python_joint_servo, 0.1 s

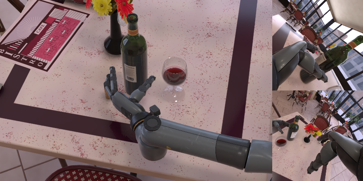R joints 50 57 -17 120 57 -105 48, 571 -223 366, 0 0 -100, 100 0 0, 96, tips 17 -13 122, 29 106 123, 6 107 125, -18 107 121. L joints 42 10 -1 48 103 -47 -1, 741 18 117, 0 -100 0, -100 0 0, 96, tips 17 11 123, 29 -104 124, 6 -104 125, -18 -104 121. Torso joints 596. Camera 506 805 1099, 17 -59 -79, -97 -23 -3
right.servo_j([0.874, 0.996, -0.293, 2.087, 1.001, -1.827, 0.834])
right.gripper.move(0.096)
right.move_thumb(0.017, -0.013, 0.122)
right.move_index(0.029, 0.106, 0.123)
right.move_middle(0.006, 0.107, 0.125)
right.move_ring(-0.018, 0.107, 0.121)
left.servo_j([0.740, 0.167, -0.021, 0.833, 1.802, -0.824, -0.026])
left.gripper.move(0.096)
left.move_thumb(0.017, 0.011, 0.123)
left.move_index(0.029, -0.104, 0.124)
left.move_middle(0.006, -0.104, 0.125)
left.move_ring(-0.018, -0.104, 0.121)
torso.move(0.596)

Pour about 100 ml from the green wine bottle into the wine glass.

left.servo_j([0.753, 0.134, -0.029, 0.821, 1.789, -0.794, -0.033])
